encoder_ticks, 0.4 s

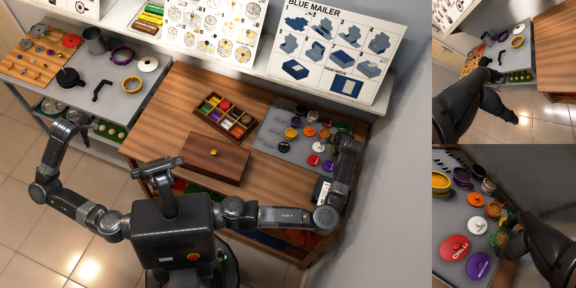R joints 92 106 -70 77 97 -62 -9, 367 -727 63, 0 0 -100, 94 -35 0, 43, tips 15 16 124, 24 73 126, 6 75 125, -10 40 60, -21 41 55. L joints 97 58 -31 110 75 -115 37, 479 326 229, 0 0 -100, -100 0 0, 96, tips 15 12 123, 21 -106 124, 4 -106 125, -13 -107 122, -28 -104 102. Torso joints 130. Base. Camera -338 -150 1471, 49 -3 -87, -11 -99 -3
3098,3257,1248,2927,3150,1344,1945,43,15,16,124,24,73,126,6,75,125,-10,40,60,-21,41,55,3153,2707,1700,3305,2900,737,2474,96,15,12,123,21,-106,124,4,-106,125,-13,-107,122,-28,-104,102,130,0,0,2048

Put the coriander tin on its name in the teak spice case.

3102,3221,1334,3064,3068,1264,2100,28,16,30,122,23,66,124,6,68,123,-10,41,58,-21,40,53,3158,2705,1701,3304,2901,734,2475,96,15,12,123,21,-106,124,4,-106,125,-13,-107,122,-28,-104,102,129,0,0,2048
